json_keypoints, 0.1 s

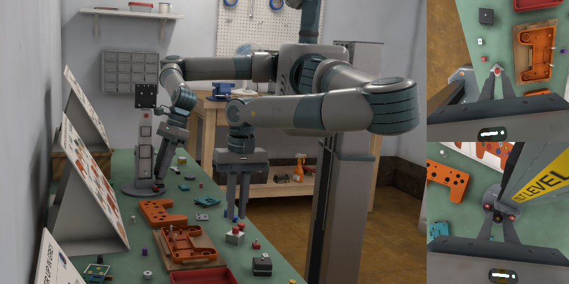R 527 68 58, 28 16 -95, 50 -87 0, 26. L 319 451 78, 0 0 -100, 98 22 0, 18. Base. Camera 478 1505 503, -8 -97 -22, -100 7 6
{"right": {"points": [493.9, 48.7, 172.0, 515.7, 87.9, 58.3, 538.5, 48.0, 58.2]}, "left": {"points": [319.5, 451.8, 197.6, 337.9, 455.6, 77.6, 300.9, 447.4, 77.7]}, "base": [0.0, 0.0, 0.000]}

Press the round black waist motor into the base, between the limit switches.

{"right": {"points": [493.7, 49.3, 171.1, 522.0, 77.3, 57.5, 531.9, 60.0, 57.5]}, "base": [-0.1, 0.0, 0.000]}
